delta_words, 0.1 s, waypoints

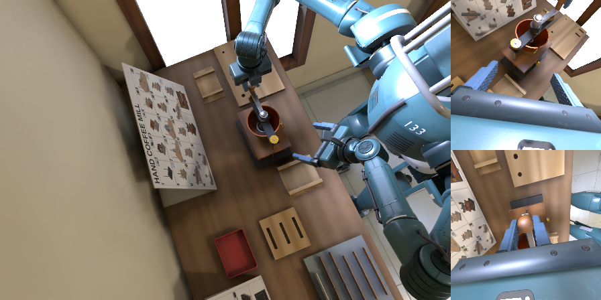R -11 1010 530, 0 100 0, 93 0 37, 27. L 145 1003 342, -60 68 42, 57 0 82, 100. Base. Camera 1241, -8 95 31, 100 9 0

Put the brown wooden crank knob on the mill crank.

R left 1 up 1 near 2 tipaway 0 close 9 L right 0 tipaway 0 B500500500
